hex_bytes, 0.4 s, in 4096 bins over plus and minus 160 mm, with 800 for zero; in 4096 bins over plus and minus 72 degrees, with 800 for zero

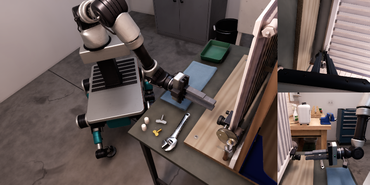R 171 625 491, 74 9 -66, 11 -99 -1, 19. Camera 1483, -13 71 69, 98 18 0

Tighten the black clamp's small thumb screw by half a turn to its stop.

80B7FE84D7B4822813DAC
